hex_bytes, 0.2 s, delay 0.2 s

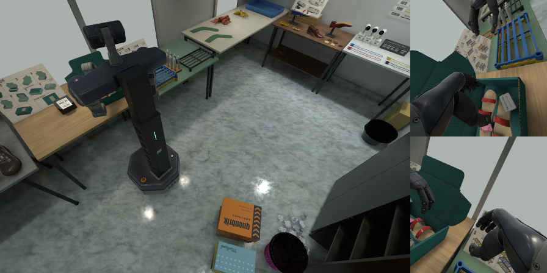R -596 985 1469, -55 83 2, -72 -49 49, 45, tips 15 17 124, 21 77 125, 4 77 125, -13 77 121, -27 79 109. L -757 1025 1293, -8 99 6, -14 5 -99, 73, tips 15 -3 124, 21 -91 125, 4 -90 125, -13 -92 122, -28 -92 108. Base. Camera 1976, 4 80 59, 100 -5 0

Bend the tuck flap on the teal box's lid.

89A9178077D08A69648898008008008008008008008008008008008008008008006D181C6448617126B73CA800800800800800800800800800800800800800800800800800800
